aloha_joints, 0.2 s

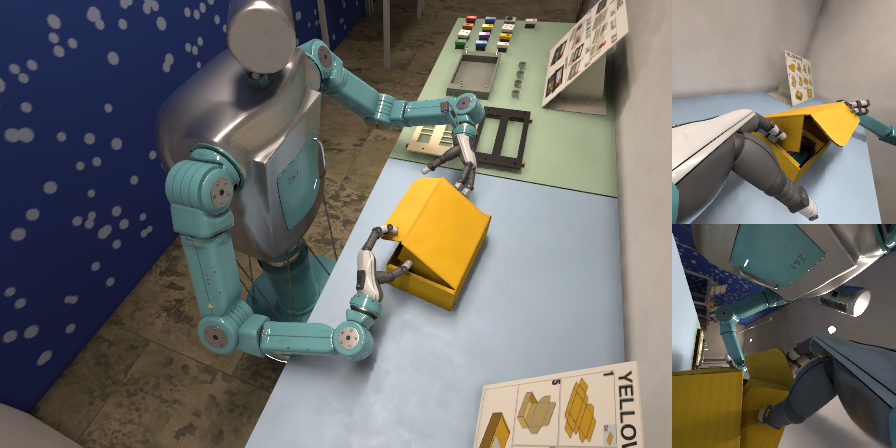R joints 15 28 -9 102 134 -73 -136, 434 -109 916, 49 86 -12, -61 44 66, 66, tips 15 6 124, 20 87 125, 4 85 125. L joints 36 32 -12 94 97 -83 6, 468 148 885, -51 -68 -53, -80 60 0, 96, tips 15 12 123, 21 -96 126, 4 -106 125. Torso joints 227. Base. Camera 577 -598 1590, -33 57 -75, 91 39 -11
[0.625, 0.558, -0.218, 1.640, 1.688, -1.455, 0.106, 1.00, 0.015, 0.012, 0.123, 0.021, -0.096, 0.126, 0.004, -0.106, 0.125, 0.266, 0.485, -0.154, 1.775, 2.340, -1.271, -2.365, 0.68, 0.015, 0.006, 0.124, 0.020, 0.087, 0.125, 0.004, 0.085, 0.125, 0.227, 0.000, 0.000, 0.000]

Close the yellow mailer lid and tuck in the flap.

[0.635, 0.558, -0.219, 1.631, 1.690, -1.460, 0.105, 1.00, 0.015, 0.012, 0.123, 0.021, -0.096, 0.126, 0.004, -0.106, 0.125, 0.270, 0.484, -0.157, 1.772, 2.339, -1.271, -2.365, 0.67, 0.015, 0.007, 0.125, 0.021, 0.084, 0.125, 0.004, 0.085, 0.125, 0.227, 0.000, 0.000, 0.000]
